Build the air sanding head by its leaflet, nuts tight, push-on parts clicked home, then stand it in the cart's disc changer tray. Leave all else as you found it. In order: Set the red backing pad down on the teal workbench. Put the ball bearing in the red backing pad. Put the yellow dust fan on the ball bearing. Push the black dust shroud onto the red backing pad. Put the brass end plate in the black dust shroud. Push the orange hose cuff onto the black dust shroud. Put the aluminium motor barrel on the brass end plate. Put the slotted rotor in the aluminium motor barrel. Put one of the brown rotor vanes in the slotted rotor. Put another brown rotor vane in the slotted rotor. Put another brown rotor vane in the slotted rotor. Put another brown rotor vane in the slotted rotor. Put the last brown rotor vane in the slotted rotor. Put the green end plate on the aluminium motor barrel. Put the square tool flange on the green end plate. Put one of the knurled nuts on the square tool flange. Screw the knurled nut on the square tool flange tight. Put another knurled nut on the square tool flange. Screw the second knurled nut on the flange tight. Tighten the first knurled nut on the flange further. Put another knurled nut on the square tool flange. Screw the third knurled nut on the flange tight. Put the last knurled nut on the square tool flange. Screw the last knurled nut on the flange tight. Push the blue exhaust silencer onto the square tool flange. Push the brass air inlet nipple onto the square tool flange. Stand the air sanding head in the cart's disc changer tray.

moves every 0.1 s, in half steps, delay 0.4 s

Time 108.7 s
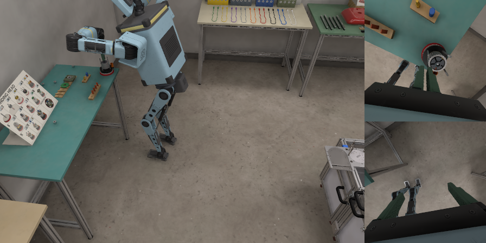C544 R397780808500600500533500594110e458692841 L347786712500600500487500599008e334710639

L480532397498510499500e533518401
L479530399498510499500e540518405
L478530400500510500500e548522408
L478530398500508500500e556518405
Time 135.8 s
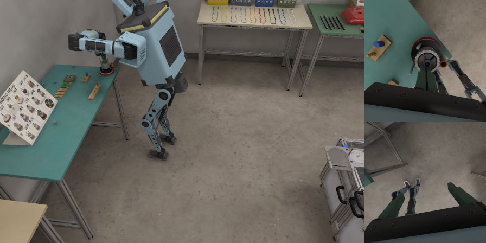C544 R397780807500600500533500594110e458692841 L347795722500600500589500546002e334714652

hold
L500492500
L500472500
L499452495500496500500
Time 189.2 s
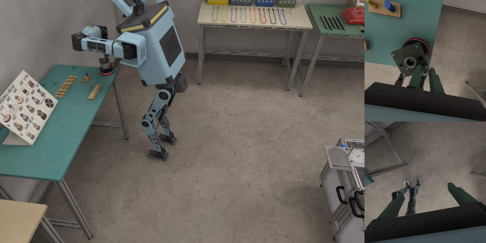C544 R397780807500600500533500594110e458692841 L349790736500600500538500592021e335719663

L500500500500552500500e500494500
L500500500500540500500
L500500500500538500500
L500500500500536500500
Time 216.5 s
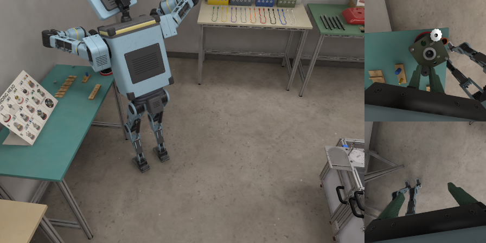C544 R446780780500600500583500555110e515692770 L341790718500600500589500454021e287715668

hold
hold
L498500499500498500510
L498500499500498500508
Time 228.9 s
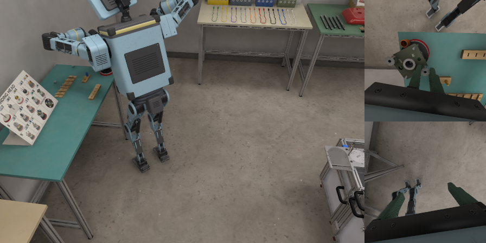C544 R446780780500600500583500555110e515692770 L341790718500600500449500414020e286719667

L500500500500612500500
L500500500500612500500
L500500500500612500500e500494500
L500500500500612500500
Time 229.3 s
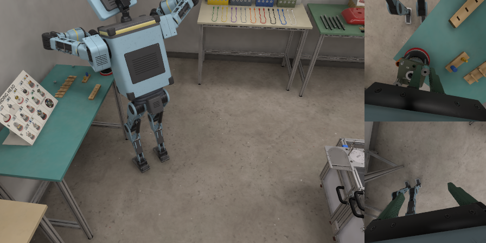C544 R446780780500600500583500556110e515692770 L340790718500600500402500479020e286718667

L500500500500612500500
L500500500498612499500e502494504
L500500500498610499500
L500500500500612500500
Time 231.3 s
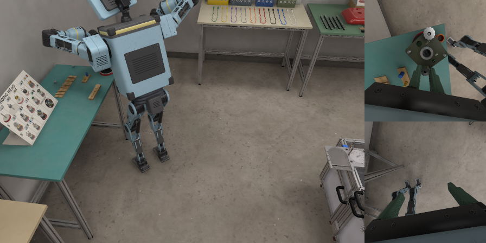C544 R446780780500600500583500555110e515692770 L341790718500600500579500439020e287715668

L500500500500500500509
hold
hold
L500500500500492500500
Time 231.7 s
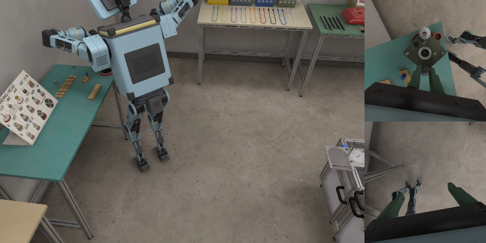C544 R446780780500600500583500555110e515692770 L341790718500600500578500438026e287715668

L500500500500454500500
L500500500500412500500e500500500
L500500500500392500500
L500500500500390500500
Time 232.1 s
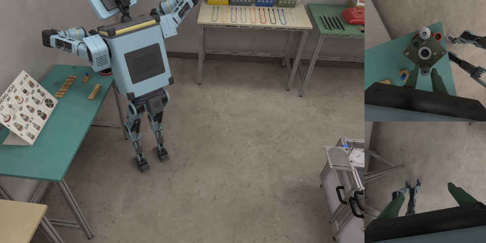C544 R446780780500600500583500556110e515692770 L341790718500600500579500439030e287715668

L500500500500390500500e498502499
L500500500500388500500
L500500500500390500500e500500500
L500500500500390500500
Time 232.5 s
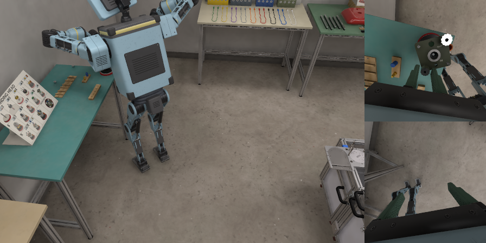C544 R446780780500600500583500555110e515692770 L341790718500600500600500507029e287716668

L500500500500390500500
L500500500500390500500e498502499
L500500500500388500500
L500500500500388500500
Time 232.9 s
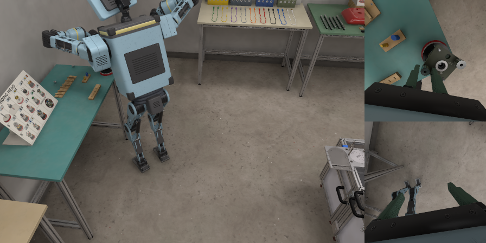C544 R446780780500600500583500556110e515692770 L341790718500600500562500578029e287716668

L500500500500390500500e499502497
L500500500500390500500
L500500500500390500500
L500502500500388500500e500502500
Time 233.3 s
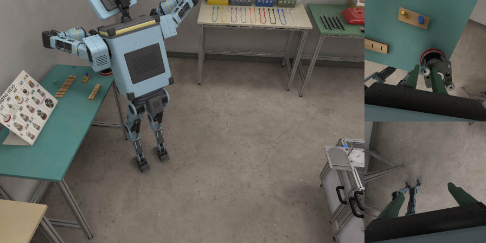C544 R446780780500600500583500555110e515692770 L341790718500600500485500599029e286717668

L500500500500388500500
L500498500500390500500
L500500500499388502500e501504503
L500500500499390502500
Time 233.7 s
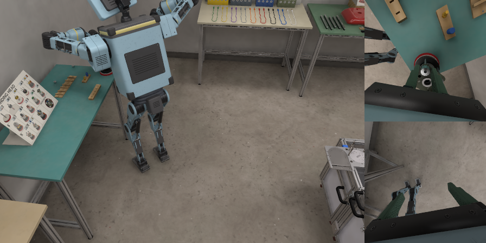C544 R446780780500600500583500555110e515692770 L340791718500600500417500556029e286718667

L500500500500390500500
L500500500500388500500e499502497
L500500500500388500500
L500500500499388502500
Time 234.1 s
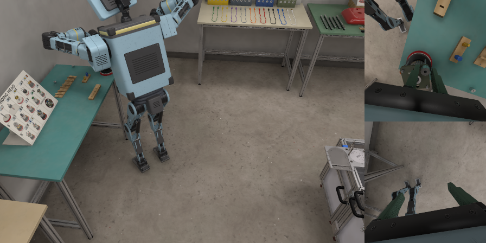C544 R446780780500600500583500555110e515692770 L341790718500600500403500477029e286718667

L500502500499388502500e499504502
L499500502500390500500
L500500500500390500500
L500500500500396500500e500502500
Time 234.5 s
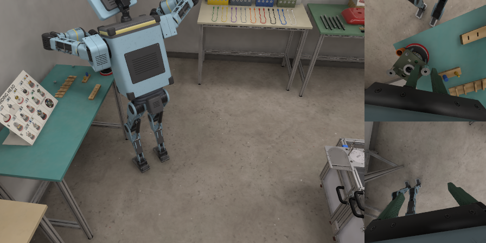C544 R446780780500600500583500556110e515692770 L340790718500600500452500412029e286720667

L501500498500434500500
hold
L500500500
L500500500500500500471
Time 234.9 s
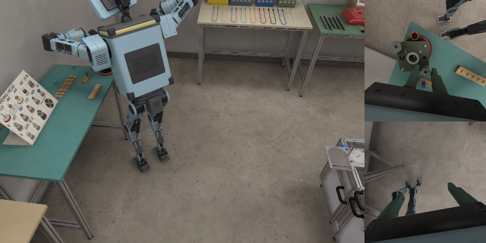C544 R446780780500600500583500555110e515692770 L340790718500600500530500405029e286721667

hold
L500500500
hold
L500500500500508500500
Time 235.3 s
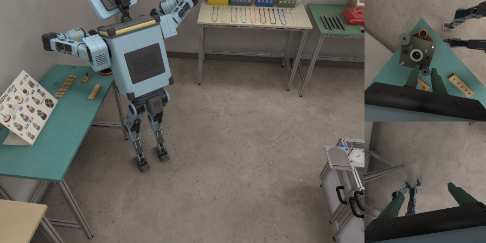C544 R446780780500600500583500556110e515692770 L341790718500600500540500408027e286720667

L500500500500546500500
L500500500500588500500
L500500500500608500500e501492503
L500500500500610500500
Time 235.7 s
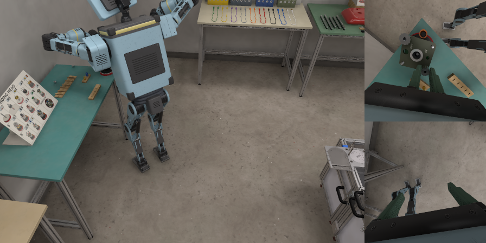C544 R446780780500600500583500555110e515692770 L341790718500600500538500407020e286720667

L500500500500612500500
L500500500500612500500e502494501
L500500500500610500500
L500500500500610500500
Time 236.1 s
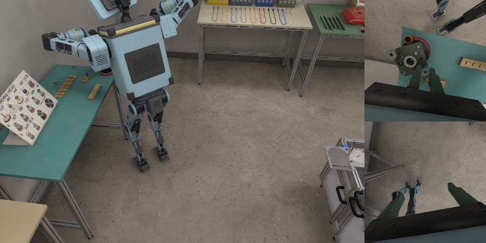C544 R446780780500600500583500555110e515692770 L341790718500600500467500406020e286720667

L500500500500612500500e500494500
L500500500500612500500
L500500500500612500500
L500500500500612500500e500494500
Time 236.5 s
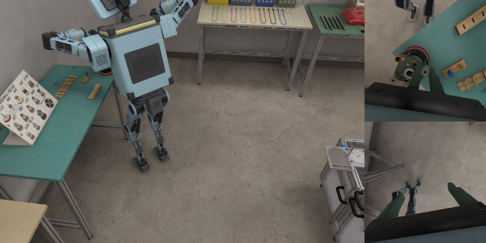C544 R446780780500600500583500556110e515692770 L340790718500600500408500460020e286719667

L500500500500610500500
L500500500500606500500
L500500500498580499500e501494503
L500500500498554499500
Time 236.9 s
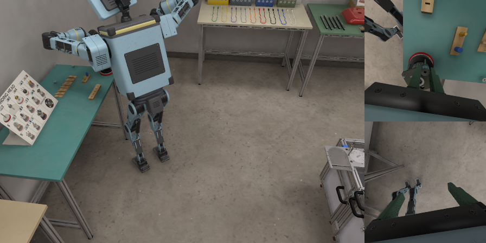C544 R446780780500600500583500555110e515692770 L340790718500600500409500541020e286718667

L500500500500478500500
hold
hold
hold
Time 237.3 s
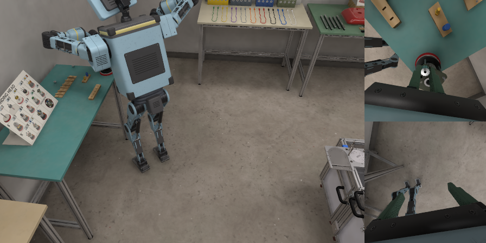C544 R446780780500600500583500555110e515692770 L340790718500600500449500586020e286717668

hold
L500504500
L500506500502504501500
L500506500500526500500
L500506500500550500500
L500506500500562500500
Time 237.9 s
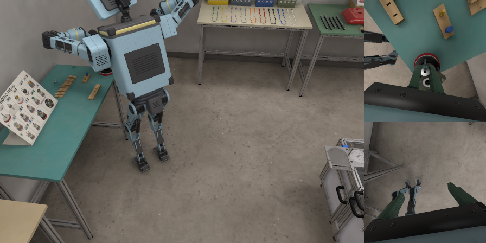C544 R446780780500600500583500555110e515692770 L340790718500600500435500576020e286717667

L500506500500564500500
L500506500500566500500
L500506500500562500500e502496501
L500506500500540500500
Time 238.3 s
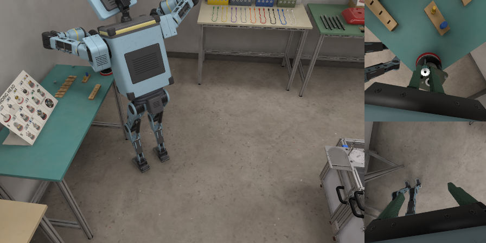C544 R446780780500600500583500555110e515692770 L340791718500600500459499591020e286718667

hold
hold
hold
L500502500
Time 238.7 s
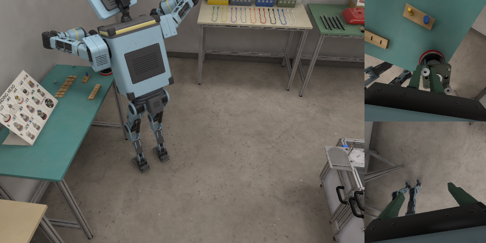C544 R446780780500600500583500556110e515691770 L340791718500600501497499600021e286717667

L500500500500502500511
hold
hold
hold
L498496499
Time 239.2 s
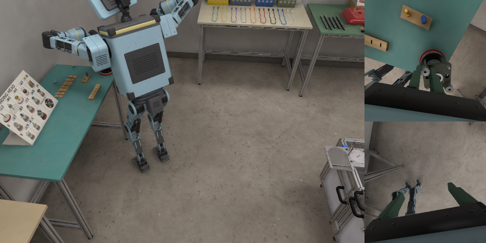C544 R446780780500600500583500555110e515692770 L340791718500600501498499600029e286717667

L500478500
L501462503500498500500
L508460514500488500500
L513468526500478500500
L519486536500470500500
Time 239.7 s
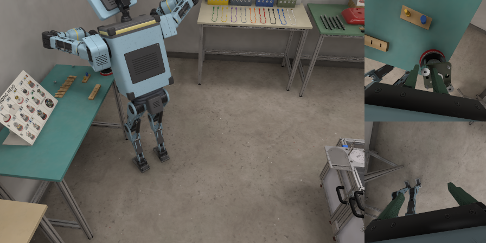C544 R446780780500600500583500556110e515692770 L340790718500600501498499600032e286716667

L520502541500466500504
L521510544500466500500
L520510541500466500500e522500542
L519510539500468500500e522498538
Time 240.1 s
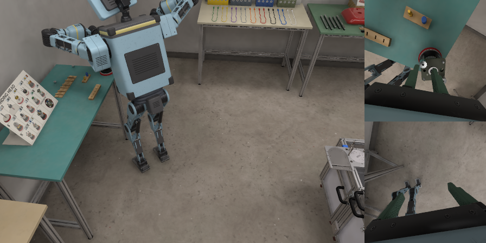C544 R446780780500600500583500555110e515691770 L342782722500600501487499599032e288713671

L517508535500470500500
L514506528500476500500
L510506519501476498500
L506502510503448499500
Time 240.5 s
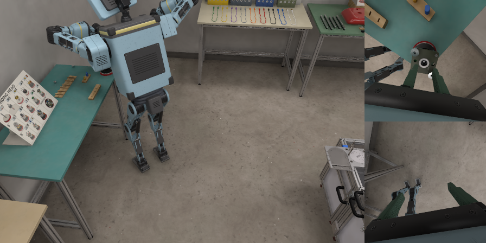C544 R446780780500600500583500555110e515692770 L346784731500600500462500593036e293713680

L501502503502418501500
L500500500500402500500e500494500
L500500500500398500500
L500500500500398500500
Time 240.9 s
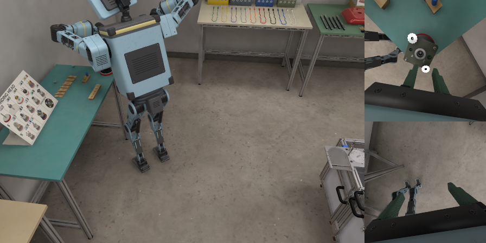C544 R446780780500600500583500556110e515691770 L349785736500600500443500582036e295714684

L500500500500398500500
L500500500500398500500e500494500
L500500500500398500500
L500500500500398500500
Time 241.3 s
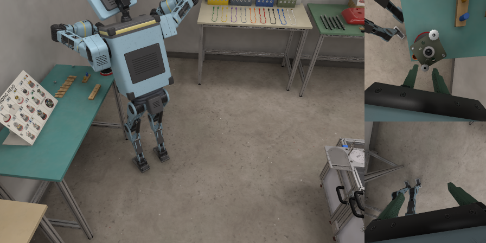C544 R446780780500600500583500555110e515692770 L349785737500600500403500524036e296714685

L500500500500398500500
L500500500502398501500e502492501
L500500500502398501500
L500500500500398500500
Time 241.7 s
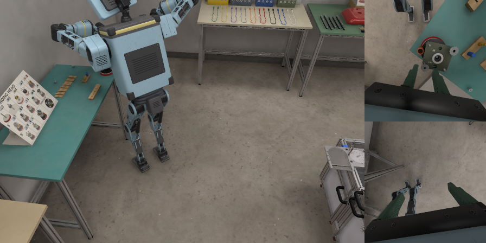C544 R446780780500600500583500555110e515692770 L349785737500600500413500450036e296713685

L500500500500404500500
L500500500500440500500
hold
hold
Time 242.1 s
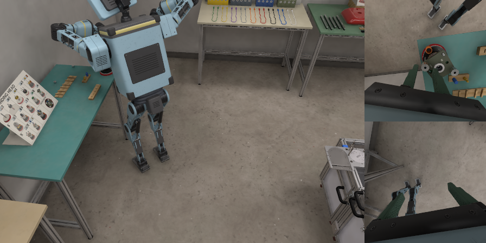C544 R446780780500600500583500556110e515692770 L349785737499600501471501404036e296713685

L500500500500500500500
hold
hold
L500510500e500498500
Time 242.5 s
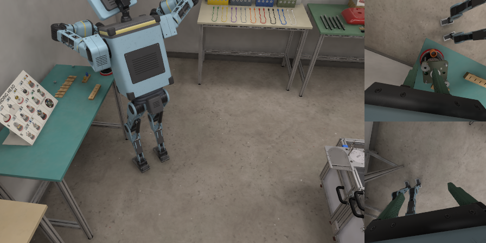C544 R446780780500600500583500555110e515692770 L349785737499600500508500400036e296713685

L500520500
L500524500499500497500
L501522498
L500512500
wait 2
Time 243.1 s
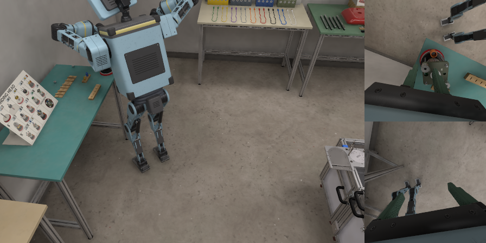C544 R446780780500600500583500556110e515692770 L349788737500600500507500400036e296714685

L500500500500500500464
hold
hold
hold
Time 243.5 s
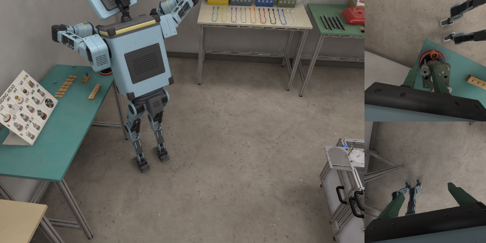C544 R446780780500600500583500556110e515692770 L349790737501600500507500400036e296715685

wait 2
L500500500500544500500
L500500500500586500500
L500500500500602500500e500498500
L500500500500598500500
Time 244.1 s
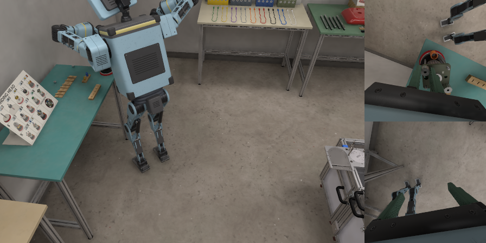C544 R446780780500600500583500555110e515692770 L349790737501600500507500400021e296715685

L500500500500576500500
L500500500500496500500
hold
hold
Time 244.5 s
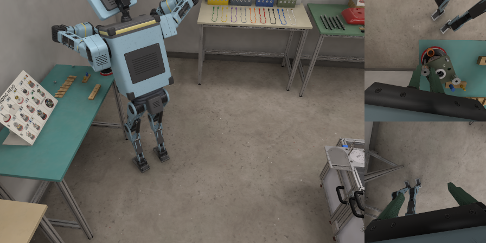C544 R446780780500600500583500556110e515691770 L349790737501600500450500413021e296715685

hold
hold
L500504500
L500506500500504500500
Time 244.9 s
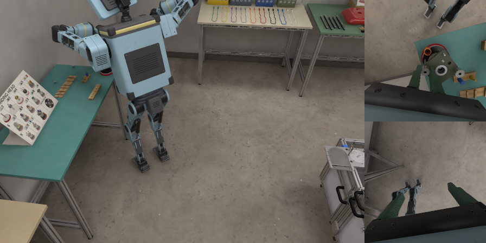C544 R446780780500600500583500556110e515692770 L349790737501600500444500417021e296716685

L500506500500526500500
L500506500500550500500
L500506500500560500500e500498500
L500508500500564500500
L500508500500564500500
L500506500501564498500
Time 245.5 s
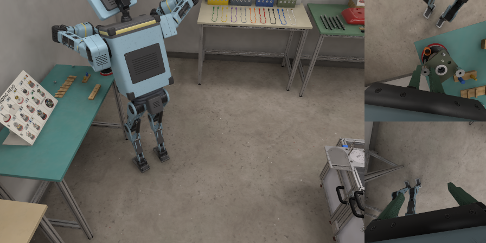C544 R446780780500600500583500556110e515691770 L349790737500600500434500424021e296716685

L500506500501566498500
L500506500500566500500
L500506500500564500500e501498503
L500506500500564500500
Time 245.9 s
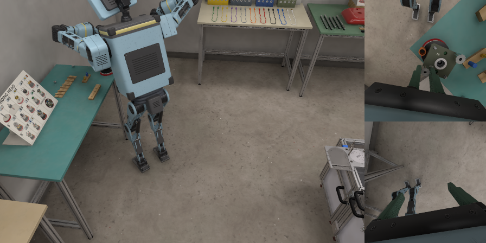C544 R446780780500600500583500556110e515691770 L349790737500600500408500461021e296716685

L500506500500566500500
L500506500501566498500
L500506500501566498500
L501506498500564500500
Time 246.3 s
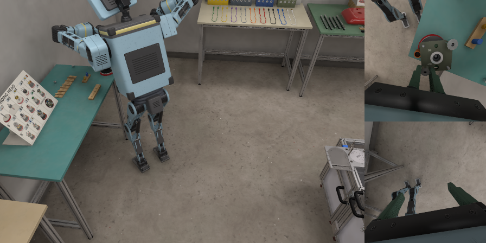C544 R446780780500600500583500555110e515692770 L349790737500600500400500506021e296716686

L501504498500564500500e503498502
L500504500498566499500
L500504500498566499500
L500504500500564500500
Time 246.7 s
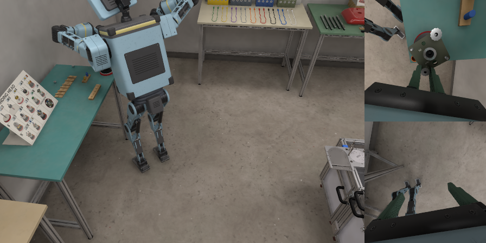C544 R446780780500600500583500555110e515692770 L349791737501600500414500551021e296716685

L500504500500564500500
L500504500500564500500
L500504500500564500500e500496500
L498504499500560500500
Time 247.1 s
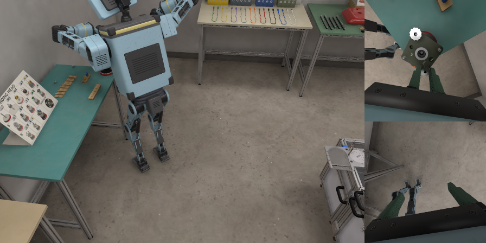C544 R446780780500600500583500556110e515691770 L349791737500600500446500584021e296716685

L500502500500540500500
L500502500
hold
hold
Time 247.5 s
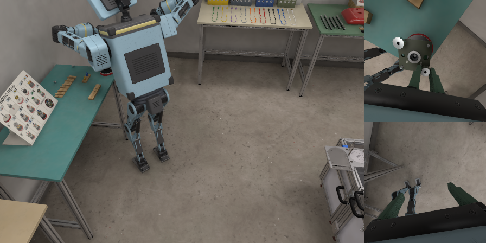C544 R446780780500600500583500556110e515691770 L349791737500600500489500599021e296716686

L500500500
L500496500500502500511
hold
hold
hold
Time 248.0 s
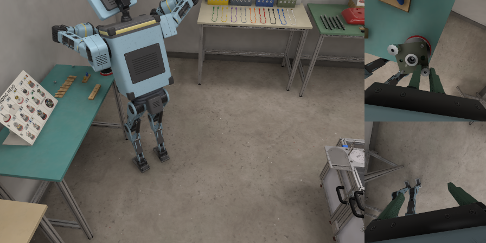C544 R446780780500600500583500555110e515691770 L349791737500600500500500600021e296716686

L500496500
L498478499
L493460496500496500500
L468460484500486500500
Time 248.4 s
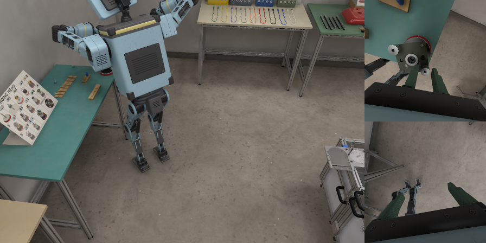C544 R446780780500600500583500556110e515691770 L349791737500600500501500600032e296716685

L442470472498476499500
L421488464500468500500
L413502460500464500506e463500424
L411510459500464500500e467502421
